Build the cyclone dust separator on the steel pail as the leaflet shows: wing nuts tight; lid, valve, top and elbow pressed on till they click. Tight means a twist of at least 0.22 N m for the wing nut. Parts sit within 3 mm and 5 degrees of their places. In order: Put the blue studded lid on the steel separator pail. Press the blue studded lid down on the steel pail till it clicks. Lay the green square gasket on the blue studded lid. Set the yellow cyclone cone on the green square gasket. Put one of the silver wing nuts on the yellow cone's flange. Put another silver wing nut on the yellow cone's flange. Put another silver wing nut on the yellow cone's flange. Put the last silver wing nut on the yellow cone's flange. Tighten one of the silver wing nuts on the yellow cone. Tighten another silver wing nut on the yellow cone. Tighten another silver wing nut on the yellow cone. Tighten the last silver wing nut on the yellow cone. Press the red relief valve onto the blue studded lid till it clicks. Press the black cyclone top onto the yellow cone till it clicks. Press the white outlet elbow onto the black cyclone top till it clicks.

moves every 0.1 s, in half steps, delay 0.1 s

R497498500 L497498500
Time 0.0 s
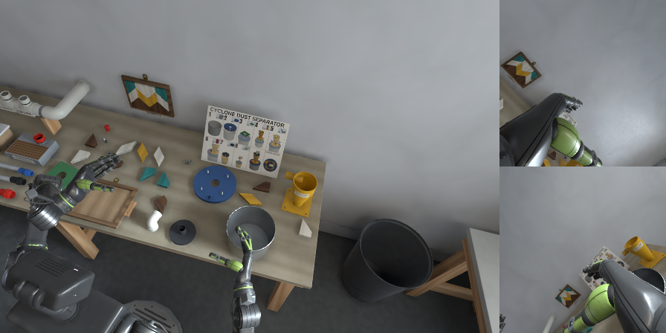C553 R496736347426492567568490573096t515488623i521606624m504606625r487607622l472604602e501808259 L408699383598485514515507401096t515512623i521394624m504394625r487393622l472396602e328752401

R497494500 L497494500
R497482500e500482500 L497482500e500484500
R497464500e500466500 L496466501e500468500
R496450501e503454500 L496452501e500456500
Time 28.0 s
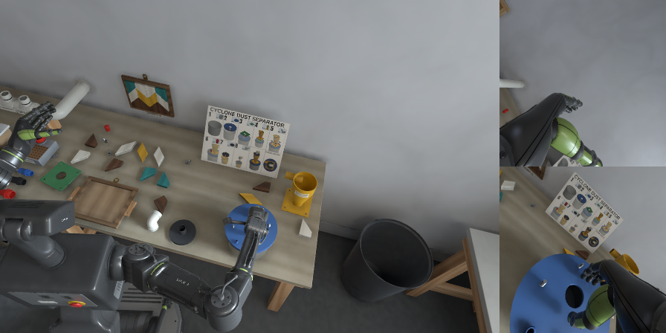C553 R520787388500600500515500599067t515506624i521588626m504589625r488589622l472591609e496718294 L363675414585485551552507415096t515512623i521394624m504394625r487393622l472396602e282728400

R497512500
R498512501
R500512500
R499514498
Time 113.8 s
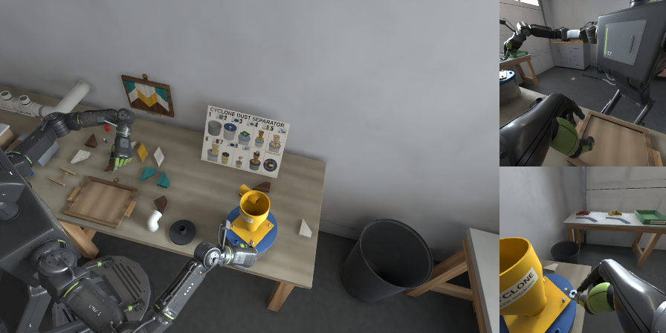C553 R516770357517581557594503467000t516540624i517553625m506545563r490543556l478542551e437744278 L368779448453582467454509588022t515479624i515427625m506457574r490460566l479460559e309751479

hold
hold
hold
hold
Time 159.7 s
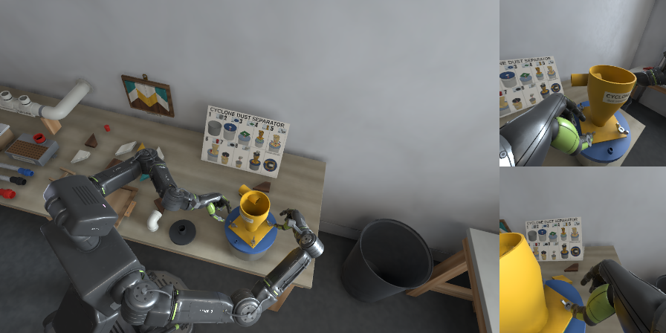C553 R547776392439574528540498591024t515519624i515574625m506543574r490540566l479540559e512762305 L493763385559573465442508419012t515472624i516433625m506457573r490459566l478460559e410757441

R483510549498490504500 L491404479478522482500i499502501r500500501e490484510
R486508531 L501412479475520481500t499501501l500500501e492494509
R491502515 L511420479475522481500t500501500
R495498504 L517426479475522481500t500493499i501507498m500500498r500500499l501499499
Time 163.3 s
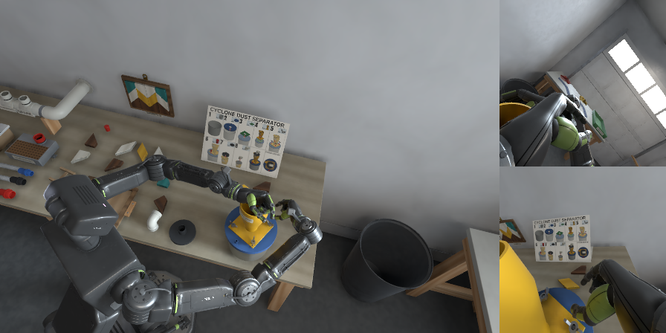C553 R544778401435572524535500594024t515519624i515574625m506544574r490540566l479540559e512759318 L529730365537500407407500463005t515468625i516439626m507457574r490460567l479461560e422753431

L496512501
L496512498
L496516498
L497520500
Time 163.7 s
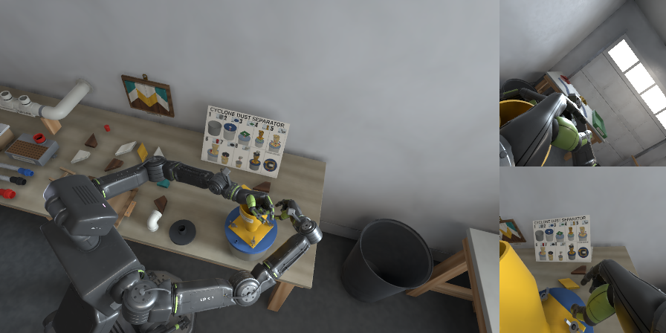C553 R543778401435572524535500594024t515519624i515574625m506544574r490540566l479540559e512759318 L529731365537500407407501463005t515468625i516439626m507457574r490460567l480461560e421755431

L497526500
L500530500
L500534500
L500538500l498501500
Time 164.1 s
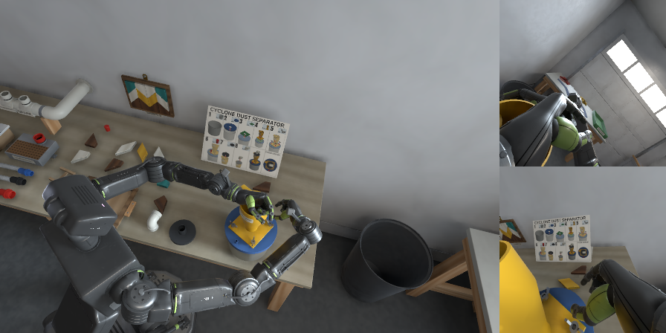C553 R543778401435572524535500594024t515519624i515574625m506544574r490540566l479540559e512759319 L528732365536501407407503464005t515468625i516439626m507457574r491460566l481461559e421756430

hold
Ll497501501
Ll497500501
L501534502l496500501
Ll497500501
R500500500
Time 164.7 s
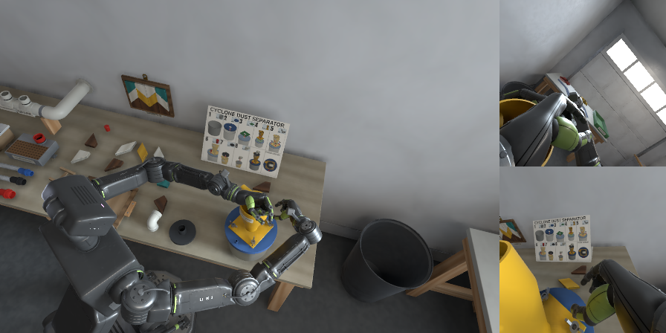C553 R543778401435572524535500594024t515519624i515574625m506544574r490540566l479540559e512759319 L528733365536502407407504464005t515468625i516439626m507457574r490461566l479461559e421756430

R504510499 L503534500
R506522498 L503538500
R506526498 L501542502l498499502
R503522498 L503544500
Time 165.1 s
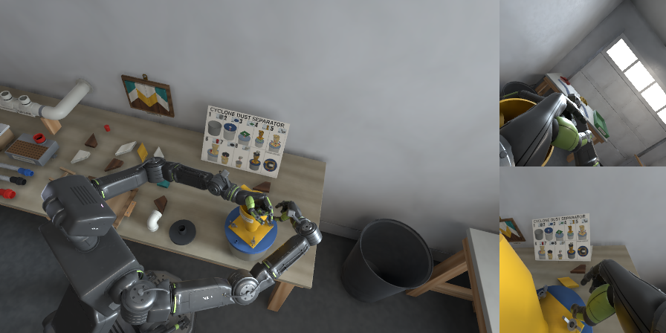C553 R544781401435572524535500594024t515519624i515574625m506544574r490540566l479540559e511759319 L528733365537502407407504463005t515468625i516439626m507457574r490460566l479461559e421756430

R502514493 L503546500l497499502
R503506488
R508500481
R508500478 L504546502
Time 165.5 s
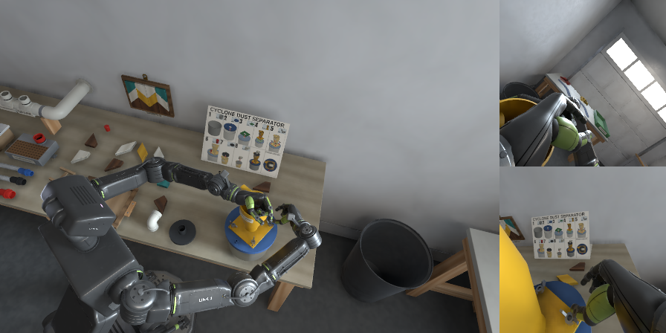C553 R544784399435572524535500594024t515519624i515574625m506544574r490540566l479540559e511761319 L528733365536503407407504464005t515468625i516439626m507457574r490460567l479461560e421756430

R504498476 L504546502489498506500
R501500476 Ll497500502
R498500481t499496501
R492500486t498494501 L505546503
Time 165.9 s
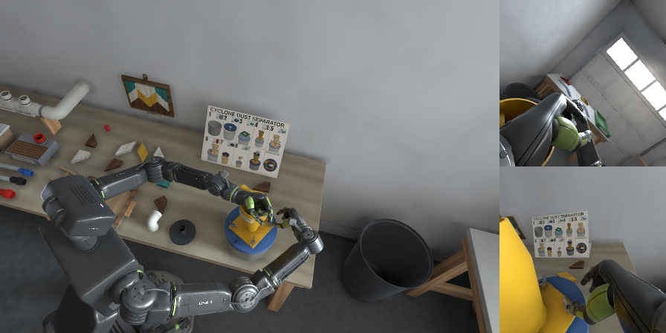C553 R545783394435572524535500594020t517524624i515574625m506544574r490540566l479540559e512762315 L528734365537504407407505463005t515468625i516439626m507457574r490460567l478461560e421756430

R487500493t498493501
R482500496t499492501
R480502498t500491501 L502546503
R477500500
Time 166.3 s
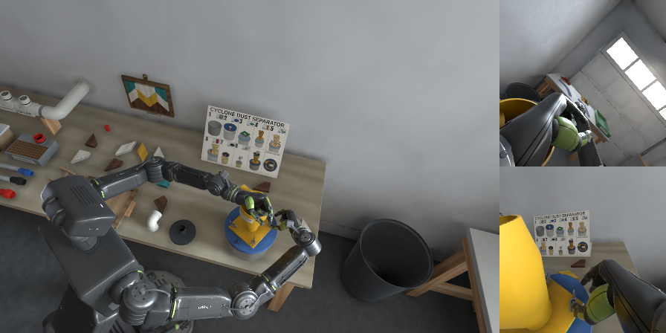C553 R542783392435572524535500594024t513520624i515574625m506544574r490540566l479540559e512764310 L528734365537504407407504463005t515468625i516439626m507457574r490460567l478462560e421756430

R479500506
R482500509t502499500 L505548503
R486502511e501502494
R488502514t503502500e502498499
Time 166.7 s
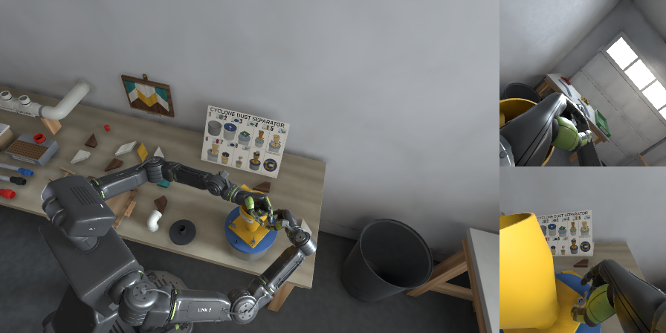C553 R538784393435572524535500594029t513515625i515574625m506544574r490540566l479540559e511767307 L528734365537504407407505464005t515468625i516439626m507457574r490460567l478462560e421756431

R494500518t503503500
R495500522t503504500
R497500522t503505499
R500500523t503506499
